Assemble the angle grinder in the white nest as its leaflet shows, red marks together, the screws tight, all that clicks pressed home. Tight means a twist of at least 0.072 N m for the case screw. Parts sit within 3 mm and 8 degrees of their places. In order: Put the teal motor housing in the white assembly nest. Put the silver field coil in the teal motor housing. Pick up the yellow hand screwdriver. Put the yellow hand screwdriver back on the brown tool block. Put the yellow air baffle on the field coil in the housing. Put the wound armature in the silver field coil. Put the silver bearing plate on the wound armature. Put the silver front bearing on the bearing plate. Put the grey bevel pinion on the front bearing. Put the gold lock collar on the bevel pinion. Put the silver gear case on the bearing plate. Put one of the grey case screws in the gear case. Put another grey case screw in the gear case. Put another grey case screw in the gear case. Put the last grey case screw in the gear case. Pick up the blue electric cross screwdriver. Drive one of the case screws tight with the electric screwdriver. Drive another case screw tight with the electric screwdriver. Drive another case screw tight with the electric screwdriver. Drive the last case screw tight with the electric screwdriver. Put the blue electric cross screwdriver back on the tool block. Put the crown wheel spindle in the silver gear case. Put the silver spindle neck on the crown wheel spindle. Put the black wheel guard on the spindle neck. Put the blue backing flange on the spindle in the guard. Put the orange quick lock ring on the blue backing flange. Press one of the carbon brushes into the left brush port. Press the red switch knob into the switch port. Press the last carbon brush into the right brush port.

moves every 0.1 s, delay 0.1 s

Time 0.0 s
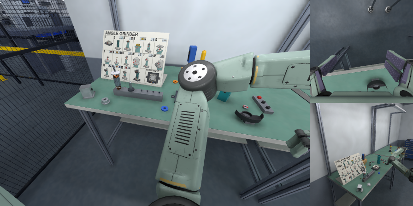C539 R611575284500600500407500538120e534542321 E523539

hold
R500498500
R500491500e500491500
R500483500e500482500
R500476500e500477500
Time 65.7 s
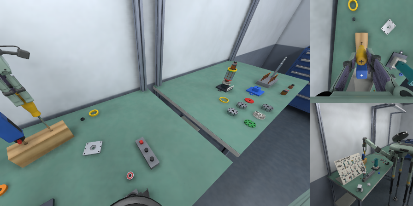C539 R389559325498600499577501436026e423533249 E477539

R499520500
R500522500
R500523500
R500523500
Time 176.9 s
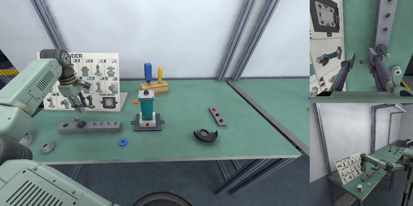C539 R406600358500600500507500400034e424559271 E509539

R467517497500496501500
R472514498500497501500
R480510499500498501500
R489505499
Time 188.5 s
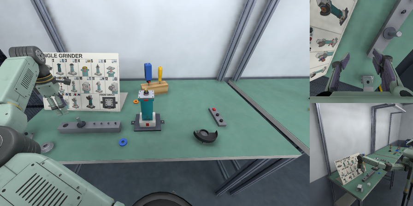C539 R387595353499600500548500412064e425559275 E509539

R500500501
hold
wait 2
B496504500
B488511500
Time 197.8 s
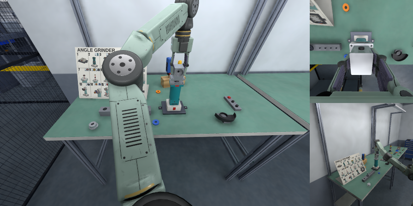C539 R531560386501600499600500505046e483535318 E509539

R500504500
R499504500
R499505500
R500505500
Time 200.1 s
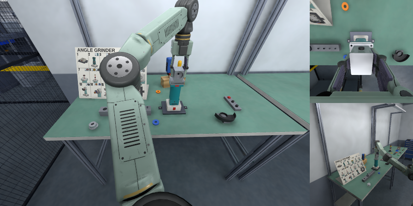C539 R531563385501600500600500505046e482536318 E509539

hold
R501501500
R501501501
hold
R500501501
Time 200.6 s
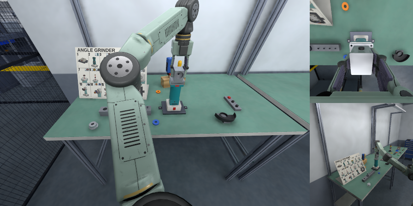C539 R531563385500600500600500505046e482536318 E509539

hold
hold
R500501500
hold
hold
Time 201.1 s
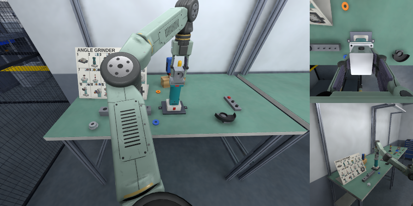C539 R531563385500600500600500505046e482536318 E509539

R500500500
R499499500
R498498501501500500500
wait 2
R500500499
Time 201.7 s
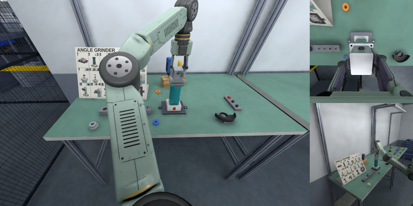C539 R531563386500600500600500505046e482536318 E509539

R500503500
R500504500
hold
hold
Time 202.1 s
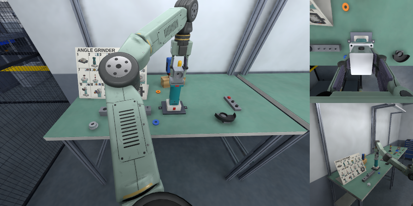C539 R531563386500600501600500505046e481536318 E509539

R500505500
R500507500
R500509501
R500510501
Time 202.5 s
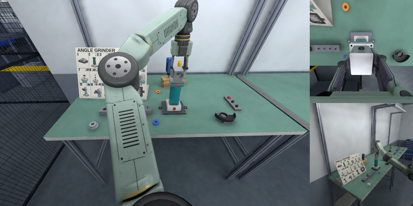C539 R531563386501600501600499505046e481536318 E509539

hold
R500499501
hold
R500499500
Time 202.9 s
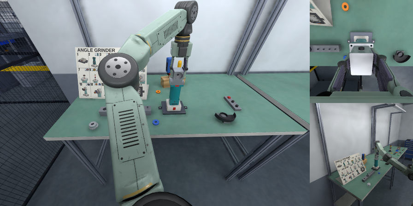C539 R531564386500600500600500505046e481536318 E509539

hold
hold
hold
R500498500500500500514
hold
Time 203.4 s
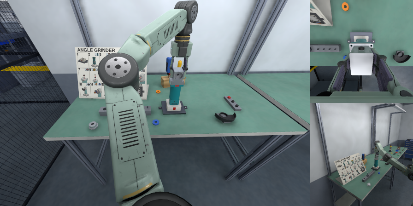C539 R531564386500600500600500505046e481536318 E509539

hold
hold
hold
R500493500
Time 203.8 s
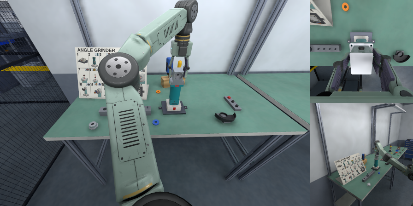C539 R531564386500600500600500505060e481536318 E509539

R500482500
R500474499
R500471499
R495475498501503499500
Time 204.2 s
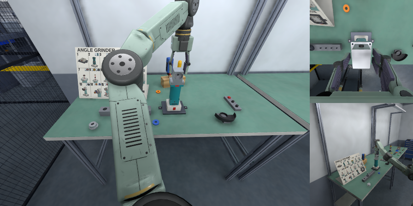C539 R531557385500600500600500505060e485534317 E509539

R487481495504507497500
R479488491506511495500e466500489
R474492489506513494500e459504487
R470498488506516495500
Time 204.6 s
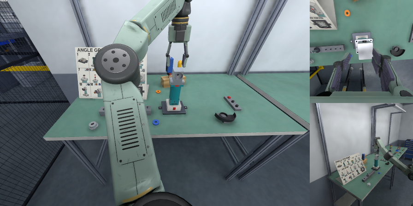C539 R526548383505600505600496495060e480531314 E509539

R467504487506519496500
R464515486504523498500
R460528486503527501500
R463541488501529503500
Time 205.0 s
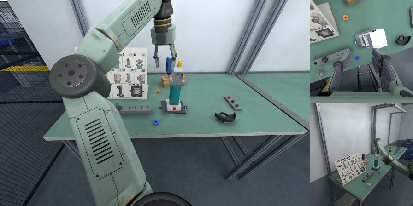C539 R512550377513599512594492466060e460536306 E509539

R469551491499529506500
R475557495497528508500
R481560498495528510500e487522500
R487557501495527510500e495512502
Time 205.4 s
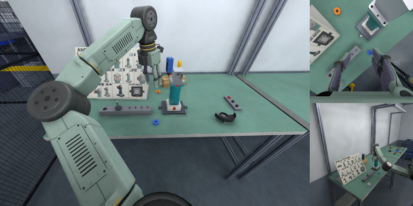C539 R498571373509599507571499430060e445549302 E509539

R491555502495526510500e498514505
R494546503496523508500e500511506
R496535504497518506500e502502503
R498521502498511503500e502497501
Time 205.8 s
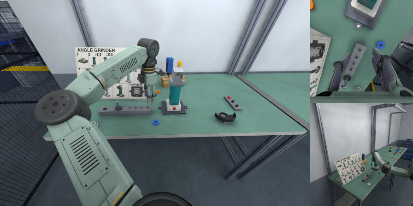C539 R493596374495600498536500407060e444555304 E509539

R500508501499505501500
hold
R500499500
hold
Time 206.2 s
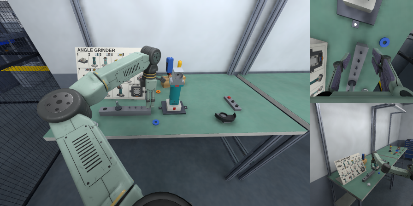C539 R493600374493600497530499404060e445555304 E509539

hold
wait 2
R499500499
hold
R500500500
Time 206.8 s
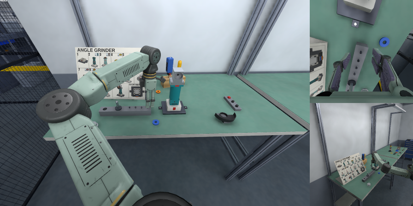C539 R493600374493600497530499405060e445555304 E509539

hold
R500502500500500500460
R501510501501500500500
R501518502
R501519501
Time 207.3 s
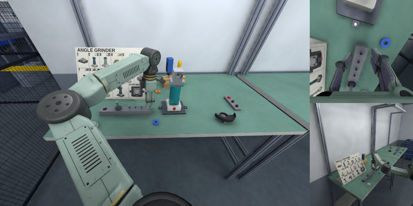C539 R493604374493600498530500405045e444556304 E509539

R500516500
R500508500
hold
hold
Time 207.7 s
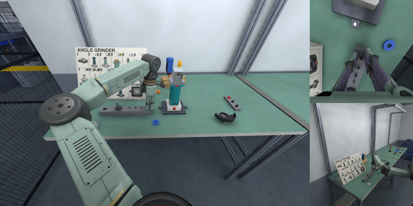C539 R493608374493600498530500405020e443558304 E509539

R500500500500500499487
hold
hold
hold
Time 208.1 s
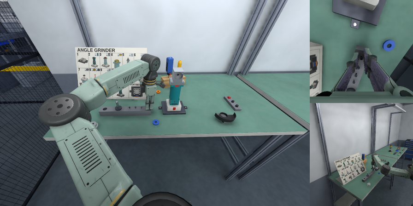C539 R493608374494600498530500405010e443559304 E509539

hold
hold
R500497500
R500488500
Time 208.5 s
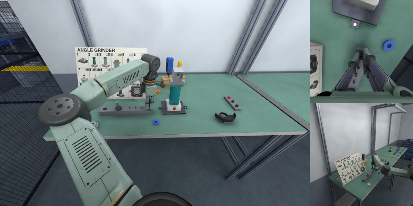C539 R493608374494600498530500405008e443559304 E509539

R501479498
R503477491
R507479483501501500500
R515478480
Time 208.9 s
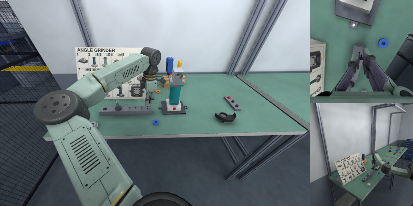C539 R494600372494600498530500405008e444555303 E509539

R524475478501502499500
R536472480502503498500
R545471483503503498500
R550471488503503499500
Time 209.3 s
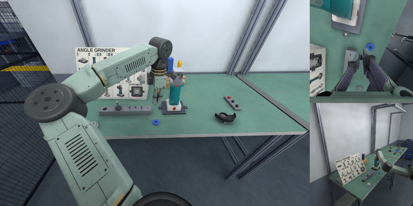C539 R507588363496600502526503404008e445549301 E509539

R552471494503503499500
R552471502503503500500
R551470509502502501500
R546470517501500502500
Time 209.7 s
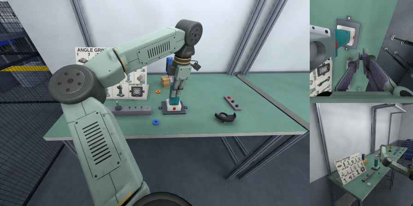C539 R530575362495600507522508403008e458540308 E509539

R538470524501499503500
R525471529500498504500
R511477529499497504500
R499492523500498503500
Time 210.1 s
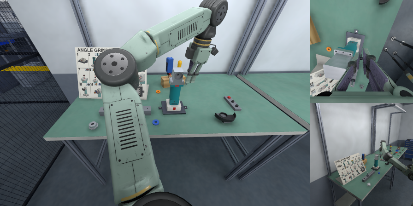C539 R543562373490599506524508403008e481533316 E509539

R491506514
R492507507
hold
R499501501
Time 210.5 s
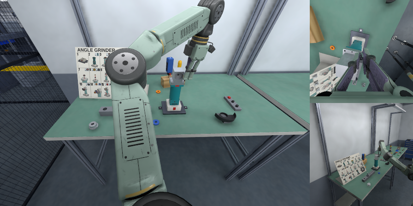C539 R542563378489599506525508404008e486534318 E509539

R499501500
hold
R499501502500499501500
R499501505
